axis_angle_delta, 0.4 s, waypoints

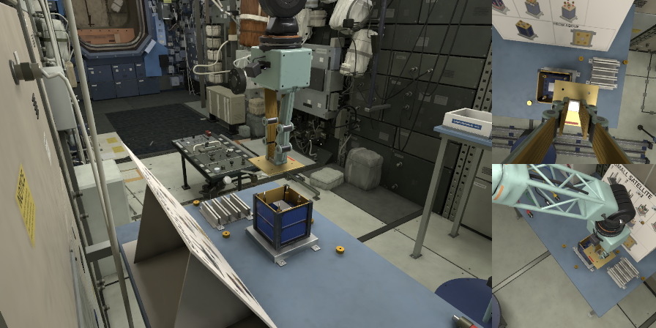R 841 -338 1028, 0 -1 -100, -2 -100 1, 24. Camera 1262 250 1327, -45 -79 -42, -87 50 -1

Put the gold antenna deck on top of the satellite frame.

position: 2.1 5.9 -2.9; rotation: 0.23 0.19 0.95 1.3; gripper: 1.3
